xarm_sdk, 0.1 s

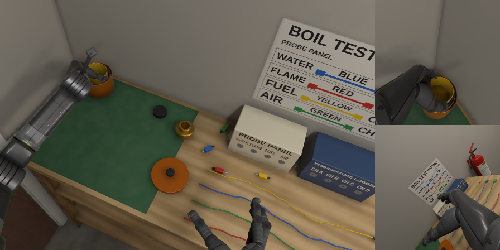R 414 59 358, 43 89 -18, 90 -44 -3, 96, tips 15 -12 123, 21 106 124, 4 106 125, -13 107 122, -28 104 102. L 477 743 87, 66 20 -72, 28 -96 -1, 48, tips 15 -5 125, 15 -92 127, 6 -45 63, -10 -43 56, -22 -42 50. Base. Camera 218 -16 887, 40 40 -82, 78 -62 7
right.set_servo_cartesian([413.6, 59.0, 358.4, -171.2, -79.6, 55.3])
right.set_gripper_position(850)
right.move_thumb(14.9, -12.0, 123.1)
right.move_index(21.1, 105.7, 124.2)
right.move_middle(3.9, 106.2, 125.3)
right.move_ring(-12.6, 106.7, 121.6)
right.move_little(-28.2, 104.4, 102.2)
left.set_servo_cartesian([476.7, 743.1, 86.8, -179.1, -43.7, 15.5])
left.set_gripper_position(429)
left.move_thumb(14.9, -5.3, 125.0)
left.move_index(15.1, -92.4, 127.3)
left.move_middle(6.2, -45.0, 62.7)
left.move_ring(-10.5, -43.4, 55.6)
left.move_little(-22.1, -42.1, 50.4)
base.move(0.0, 0.0, 0.0)

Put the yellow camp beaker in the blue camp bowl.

right.set_servo_cartesian([413.7, 59.1, 358.3, -171.4, -79.6, 55.5])
right.move_index(21.1, 105.6, 124.3)
left.set_servo_cartesian([477.2, 743.1, 88.2, -179.1, -43.7, 15.5])
left.set_gripper_position(309)
left.move_thumb(15.4, -9.7, 125.0)
left.move_index(15.2, -87.9, 127.8)
left.move_middle(6.3, -45.0, 62.6)
left.move_ring(-10.7, -43.7, 55.4)
left.move_little(-21.7, -42.1, 50.3)
base.move(-0.1, 0.1, 0.0)
